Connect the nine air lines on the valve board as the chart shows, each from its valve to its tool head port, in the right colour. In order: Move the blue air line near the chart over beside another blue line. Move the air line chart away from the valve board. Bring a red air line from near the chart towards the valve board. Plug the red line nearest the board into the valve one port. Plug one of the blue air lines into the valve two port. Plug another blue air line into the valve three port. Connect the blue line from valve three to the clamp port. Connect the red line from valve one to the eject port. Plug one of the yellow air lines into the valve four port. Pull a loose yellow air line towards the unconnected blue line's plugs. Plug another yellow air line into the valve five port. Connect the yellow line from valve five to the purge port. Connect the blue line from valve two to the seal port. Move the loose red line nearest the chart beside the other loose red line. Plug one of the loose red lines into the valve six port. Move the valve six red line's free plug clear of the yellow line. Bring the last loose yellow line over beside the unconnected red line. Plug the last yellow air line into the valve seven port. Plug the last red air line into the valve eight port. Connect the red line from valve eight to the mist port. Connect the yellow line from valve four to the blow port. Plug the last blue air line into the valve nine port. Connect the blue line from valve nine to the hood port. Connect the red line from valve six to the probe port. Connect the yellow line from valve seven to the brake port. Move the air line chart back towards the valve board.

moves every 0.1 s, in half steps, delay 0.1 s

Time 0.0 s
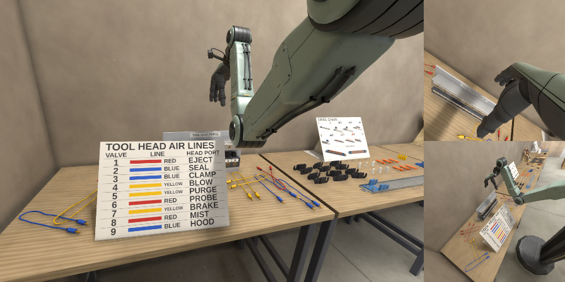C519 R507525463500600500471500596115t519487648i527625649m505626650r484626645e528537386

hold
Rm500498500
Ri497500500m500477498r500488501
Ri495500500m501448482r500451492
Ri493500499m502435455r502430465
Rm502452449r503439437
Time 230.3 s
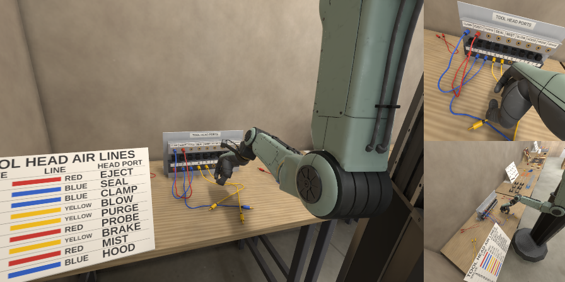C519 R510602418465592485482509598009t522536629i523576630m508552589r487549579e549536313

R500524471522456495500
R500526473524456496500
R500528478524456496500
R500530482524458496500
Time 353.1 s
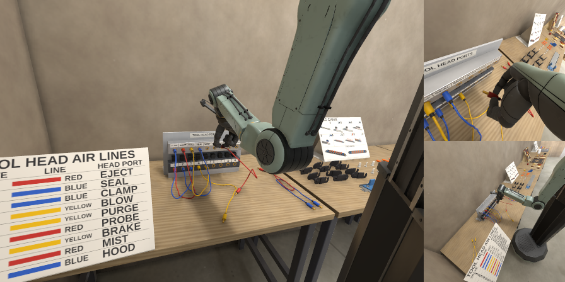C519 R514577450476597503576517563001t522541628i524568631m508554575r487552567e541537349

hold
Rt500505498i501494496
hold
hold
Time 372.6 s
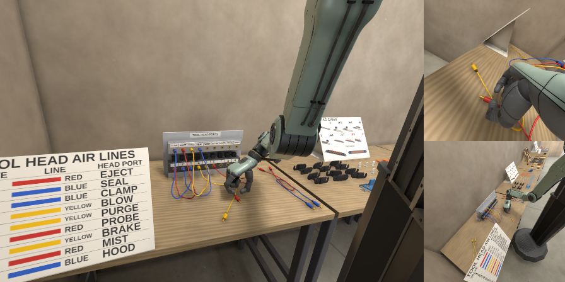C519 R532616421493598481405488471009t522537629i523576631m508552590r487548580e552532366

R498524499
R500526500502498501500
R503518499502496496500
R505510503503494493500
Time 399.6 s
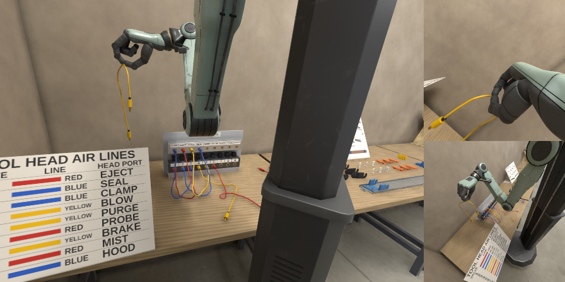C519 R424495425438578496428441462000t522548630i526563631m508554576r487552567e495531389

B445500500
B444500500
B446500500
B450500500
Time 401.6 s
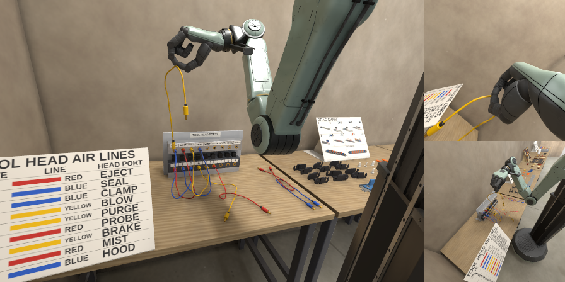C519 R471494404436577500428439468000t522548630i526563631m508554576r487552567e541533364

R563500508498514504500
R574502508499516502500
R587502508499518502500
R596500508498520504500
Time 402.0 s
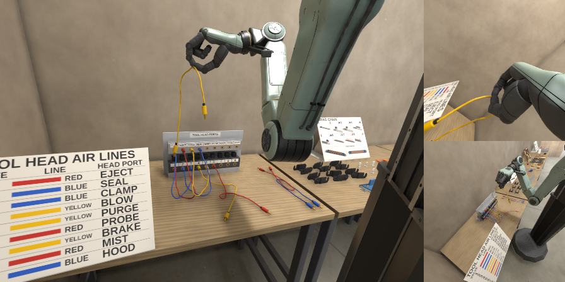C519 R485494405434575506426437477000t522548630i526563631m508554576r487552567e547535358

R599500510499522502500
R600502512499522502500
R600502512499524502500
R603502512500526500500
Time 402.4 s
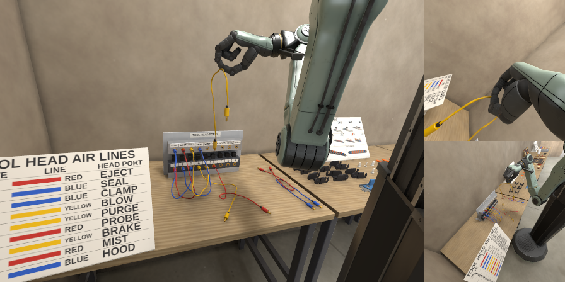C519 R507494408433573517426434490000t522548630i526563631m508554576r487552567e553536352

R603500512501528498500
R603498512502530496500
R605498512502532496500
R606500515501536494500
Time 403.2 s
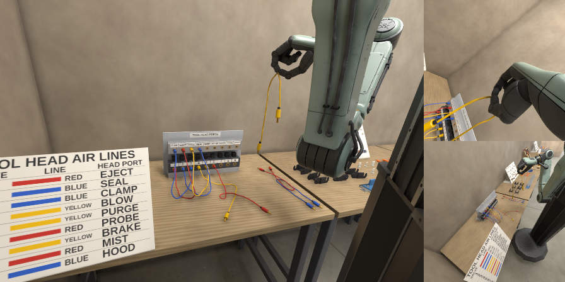C519 R554494415453575547427437526000t522548630i526563631m508554576r487552567e564535348

R566552516489534477500
R555572511485534475500
R546588506483530474500
R538596500482524478500
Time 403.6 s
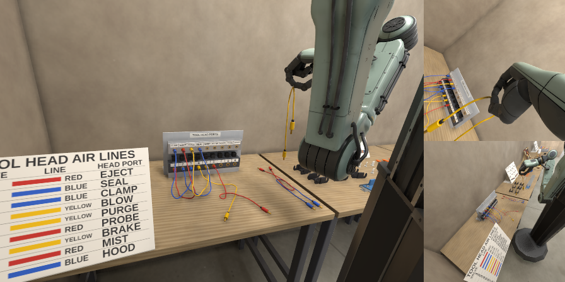C519 R570506419478584550428452549000t522548630i526563631m508554576r487552567e563536345

R529600496481520480500
R521596499480516482500
R513590502480510486500
R505582504480506491500
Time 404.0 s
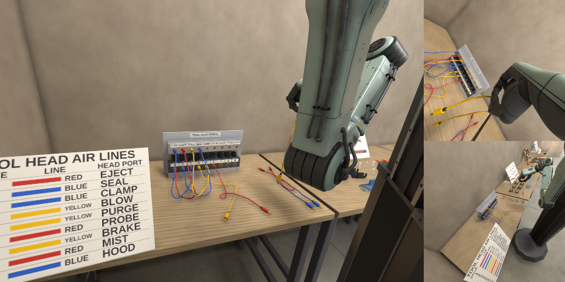C519 R578528418497592539431470566000t522548630i526562631m508554576r487552567e552538337

R497578512482504496500
R489576519483504499500
R483576525487504500500
R481572531488504501500
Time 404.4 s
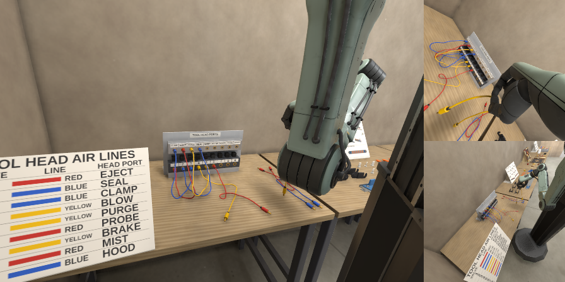C519 R577546420501597525433482572000t522548630i526562631m508554576r487552567e548538334

R480570533488504501500
R479568534490506502500
R480566537492506503500
R484566539494508504500
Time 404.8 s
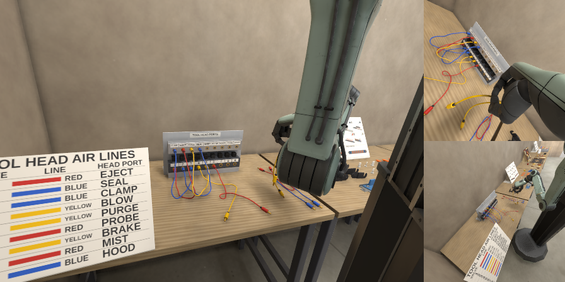C519 R573562427501599516435488575000t522548630i526562631m508554576r487552567e548538334

R487568540494508504500
R497568547495508502500
R510570553495510502500
R523572558496512500500
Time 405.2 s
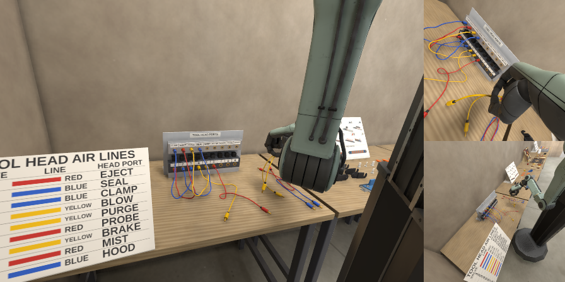C519 R571578436499600509440492580000t522548630i526562631m508554576r487552567e550538337

R534574558496512498500
R539578557498512499500
R541582553498512499500
R538586545497512496500
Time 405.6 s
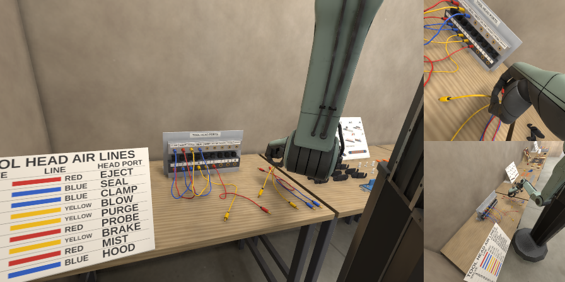C519 R577595448499600505447495585000t522548630i526562631m508554576r487552567e556536348

R534586536497510496500
R524576525497510496500
R516562517498508499500
R509548509498508499500
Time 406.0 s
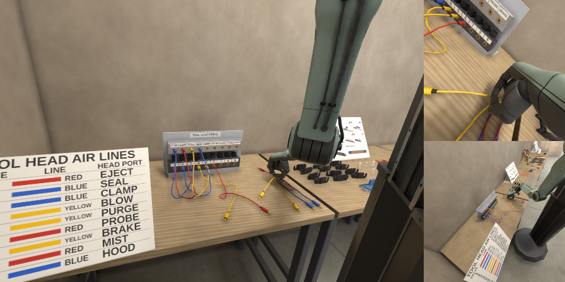C519 R585614456501600501454499589000t522548630i526562631m508554576r487552567e562533359

R505532504498506499500
R501516503500504500500
hold
hold
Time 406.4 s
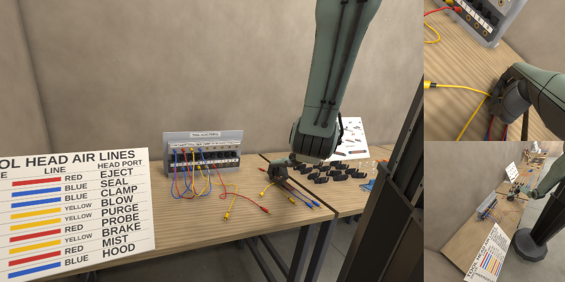C519 R586621457500600499458501591000t522548630i526562631m508554576r487552567e564532363

hold
hold
R501500498
hold
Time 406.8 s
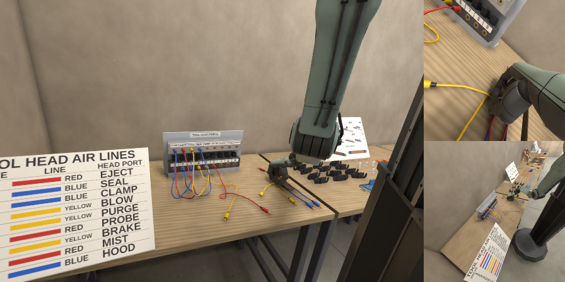C519 R586621457500600500458500591000t522548630i526562631m508554576r487552567e564532363

hold
R502500501
hold
hold
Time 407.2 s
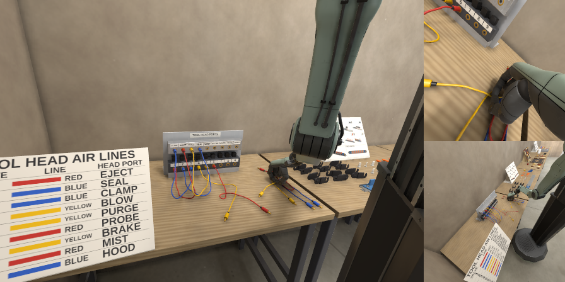C519 R586621457500600500458500591000t522548630i526562631m508554576r487552567e564532363

hold
Rt501508495i500494496m500500501r500499501
Rt501499497i499503498m500499506r500498506
Rt500490498i498511499m500501509r500497509
Rt501488500i498513500m500499511r500500509
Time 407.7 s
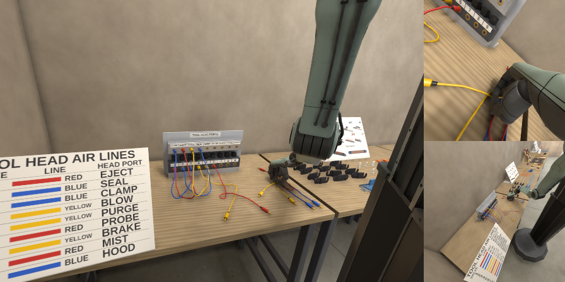C519 R586621457500600500458500591000t521548630i525563630m508553578r487551569e564532363

Rt500489500i498512501r500499507
Rt500495500i499505500m499499505
hold
hold
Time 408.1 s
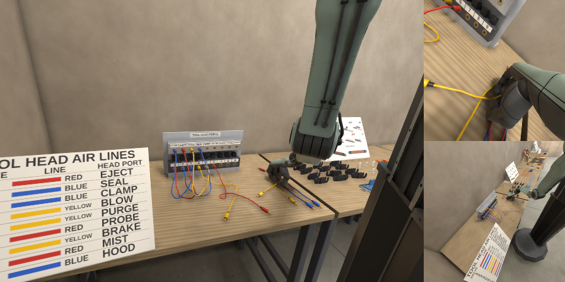C519 R586621457500600500458500591009t522536628i523577630m508552589r487549579e564532363

R500496500
R500488500
R499476497
R500462500
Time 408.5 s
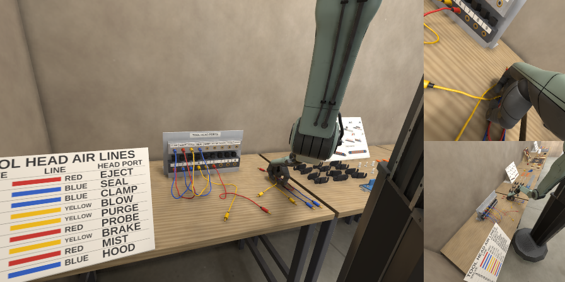C519 R586620457500600500458500591009t522536628i523577630m507553590r487549579e564532362

R500454500
R498452499
R500466500
R502486501
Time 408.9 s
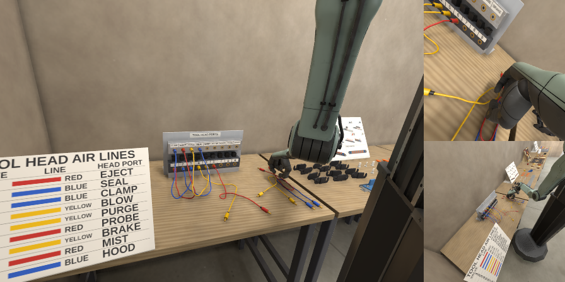C519 R586610457501600500458500591009t522536628i523577630m507553590r487549579e562533359

R500498500
hold
hold
R491500491499496502500
R476502475498492504500
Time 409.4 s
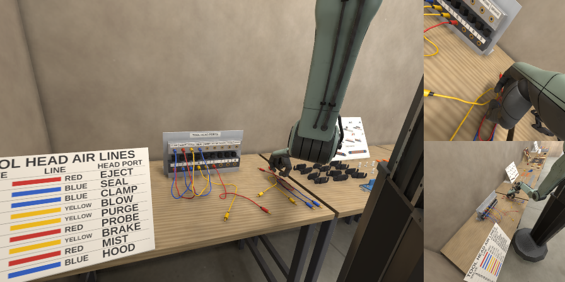C519 R586609457500600500458500591009t522536628i523577630m507553590r487549579e562533359

R456504452497486507500
R437504432493478510500
R428506423492474512500
R426508423492474512500
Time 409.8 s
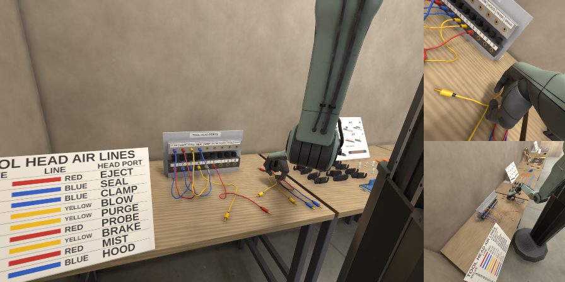C519 R577610447496600497448501586009t522536628i523577630m507553590r487549579e558535352

R439514438492476512500
R460520459493482510500
R479518479495488506500
hold
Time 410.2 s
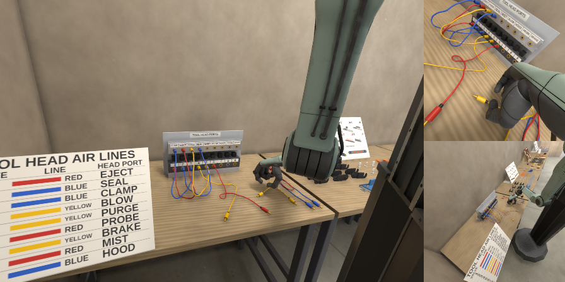C519 R564612433490599491434500575009t522536628i523577630m507553590r487549579e554537346

hold
hold
R499502497
R495512496
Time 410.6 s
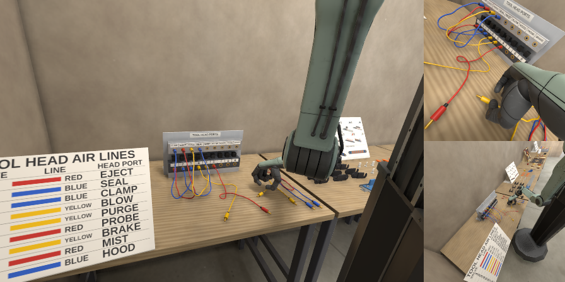C519 R563613433488599489433500574009t522536628i523577630m507553590r487549579e554537346

R495524493
R495530493
R495532496
R498528499
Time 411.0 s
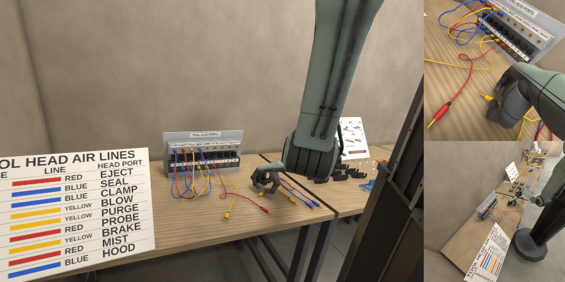C519 R562618431488599489433500574009t522536628i523577630m507553590r487549579e554537346

R500522500
R501514498
hold
hold
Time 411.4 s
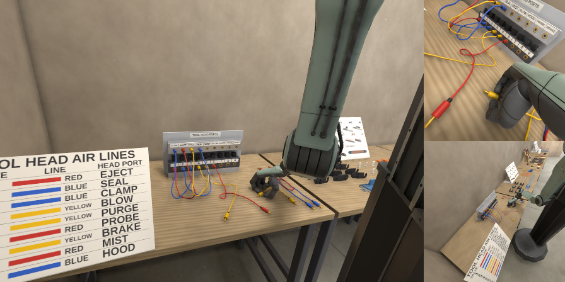C519 R561623431488599489432500574009t522536628i523577630m507553590r487549579e555536347

R498500499
Rt500501500i500499500
Rt500505500i500496500
hold
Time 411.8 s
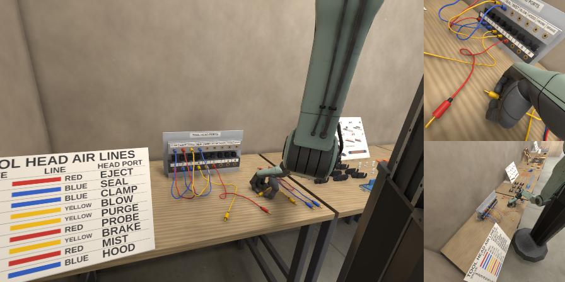C519 R561623431488599489433500574009t522536628i523576630m507553590r487549579e555537347

Ri500496500
Ri500495500
hold
Rt500502500i500498500
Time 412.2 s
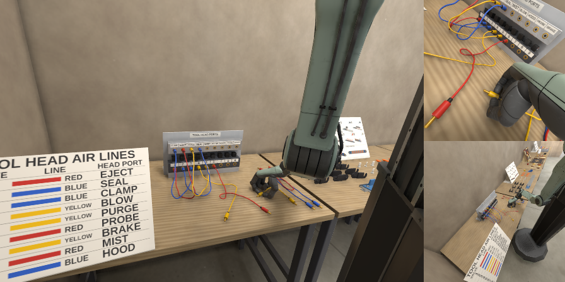C519 R561623431488599489433500574002t522541628i524572630m507553590r487549579e555537347

Rt500500499
R500500500t501502498i501497498m500500497r500500498
Rt501503497i501495497m501500496r500500496
Rt501504498
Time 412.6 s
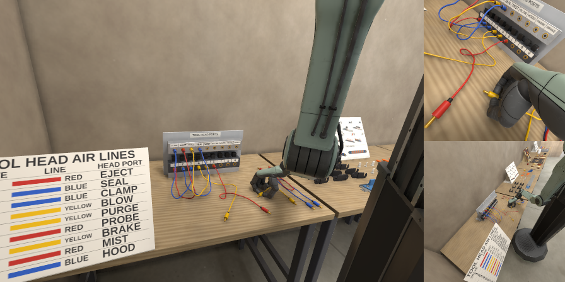C519 R561623431488599489433500574002t522541628i524571631m508553589r487549579e555537347

R500494500t500505499i500495498m500500496r500500497
R500488500m500500496r500500497
R500480500m500500496r500500497
R500474500i501495498m500500496r500501497
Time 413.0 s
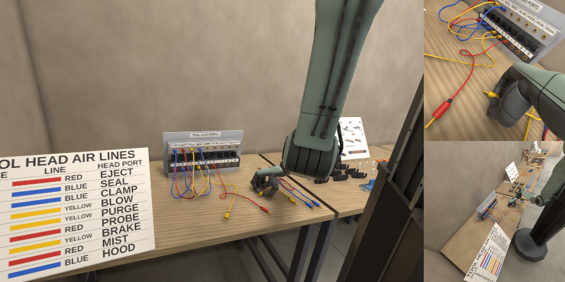C519 R561622431488599489433500574000t522542628i524569630m508553584r487549574e554537347

R500470500t501505498m500500496r500501497
R500470500
R500474500m500500497r500501497
R500478500500500500500
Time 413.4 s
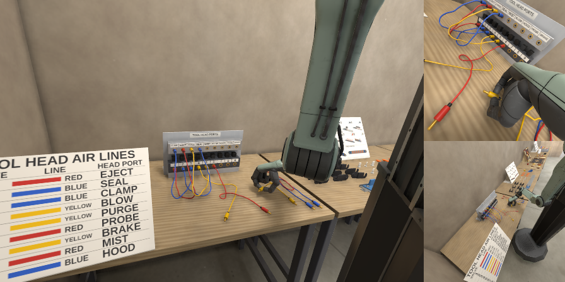C519 R561615431489599489433500574000t522542628i524569630m508553579r487550571e553537345

Rm500501498r500501498
R500496500
Rm500501499r500501499
R500500500
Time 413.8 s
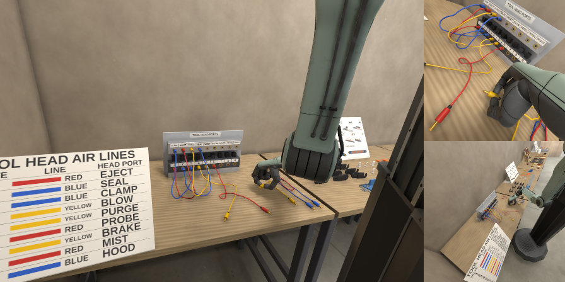C519 R561612431489599489433500574000t522542628i525569630m508554576r487551568e553537344

R500500500
R496492503497508501500
R491480509494518499500
R481468516487528498500
R474460523486536498500
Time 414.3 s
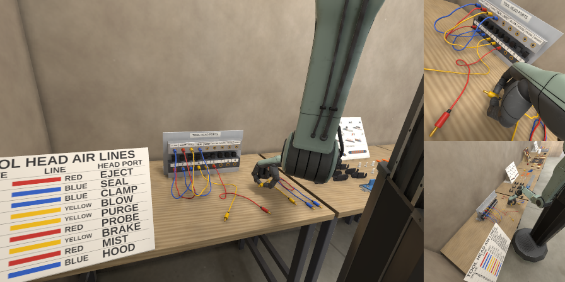C519 R560610432488599488438502578001t522542628i525569630m508554576r487551568e552537343

R466454530486542498500
R461452535483544499500
R460452537485544499500
R458452537487546500500
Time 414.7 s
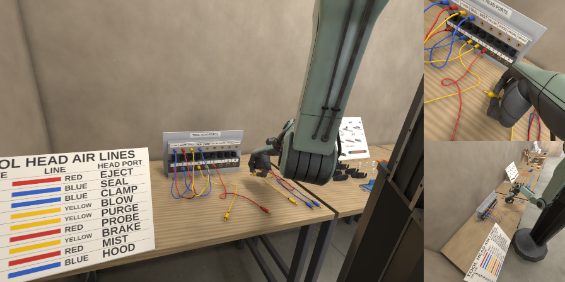C519 R553601438485597480465514592001t522542628i525569630m508554576r487551568e550537342

R456452537487546500500
R456452537487546498500
R454452536487548498500
R453452538487548498500
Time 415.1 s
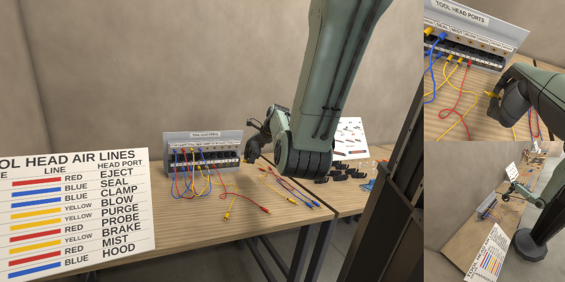C519 R543590446478595476499524597001t522542628i525569630m508554576r487551568e549537345

R455454534487546498500
R459458531490542497500
R468466525492534498500
R477476516496524500500
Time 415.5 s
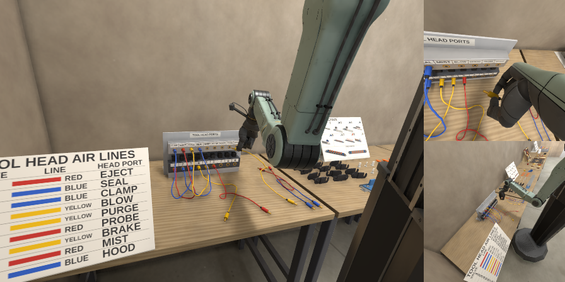C519 R533580454471593477533532589001t522542628i525569630m508554576r487551568e547536354

R488488507498512499500
R496496503498504499500
hold
hold
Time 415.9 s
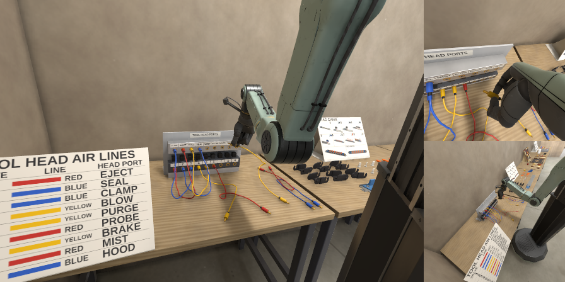C519 R530576456469593478543534583001t522542628i525569630m508554576r487551568e545535357

hold
hold
hold
hold
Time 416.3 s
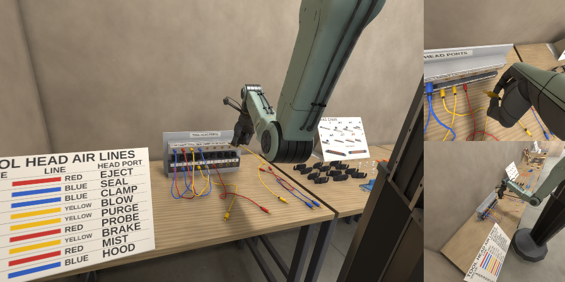C519 R530576456469593478543534583001t522542628i525569630m508554576r487551568e545535358

hold
hold
hold
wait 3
R497512501497508501500
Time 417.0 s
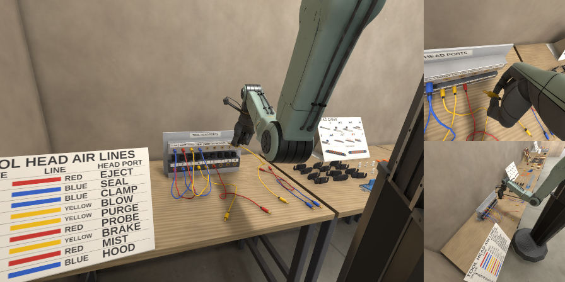C519 R530576456469593478543534583001t522542628i525569630m508554576r487551568e545535358

R496528505495518502500
R491544509494528504500
R488556512491536505500
R485566513491542505500
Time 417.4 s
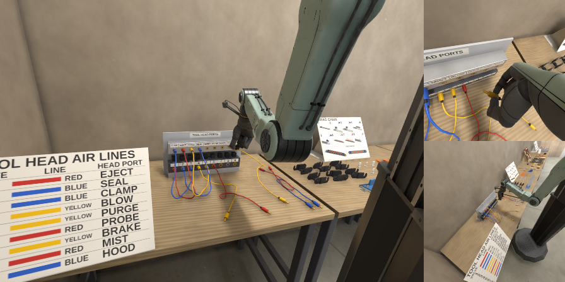C519 R529582457465591479553538576001t522542628i525569630m508554576r487551568e545534359

R485572513491544505500
R485572513490546506500
R483570512491548505500
R481564513492546503500
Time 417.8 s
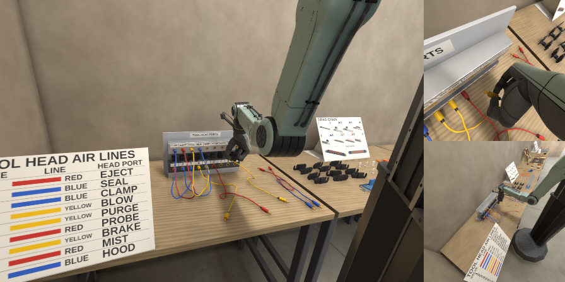C519 R525598460454588485573546551001t522542628i525569630m508554576r487551568e543533364

R477558511492542503500
R480542510495534502500
R486524511498524499500
R492510512498514499500
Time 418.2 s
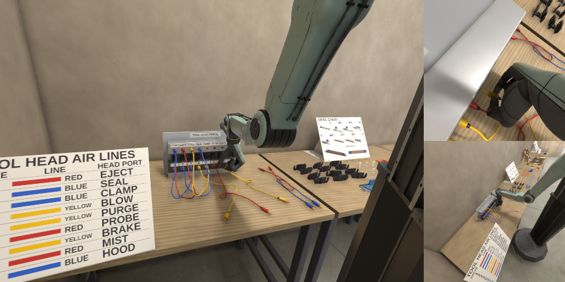C519 R520611463449586495583551523001t522542628i525569630m508554576r487551568e540530371

R495502511
R497500507
hold
hold
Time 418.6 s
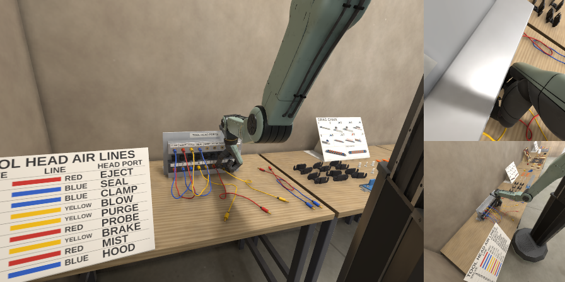C519 R519612466449586498585550517001t522542628i525569630m508554576r487551568e539528375

R501500498
hold
hold
R500500504503502499500
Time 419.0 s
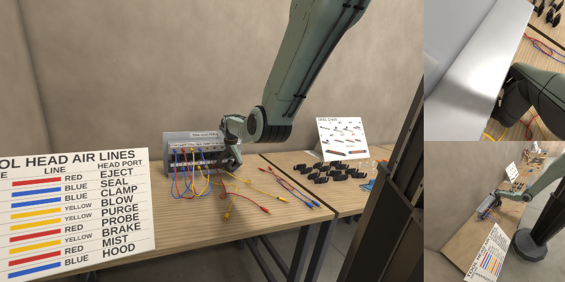C519 R519612466449586498585550517001t522542628i525569630m508554576r487551568e539528375

R499498506
R497498505
R498500508
R499500506
